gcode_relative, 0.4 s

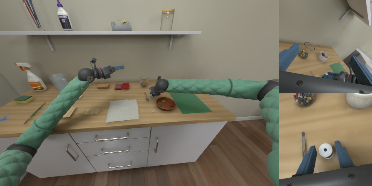R 814 -193 956, 69 5 -72, 7 -100 0, 40. L 808 92 1177, 66 -75 -7, -65 -62 44, 110. Camera 152 -8 1407, 83 -7 -56, -9 -100 0

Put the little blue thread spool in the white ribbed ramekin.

T1 G91 G1 X1.6 Y0.6 Z-3.3
T2 G91 G1 X0.0 Y0.1 Z0.0
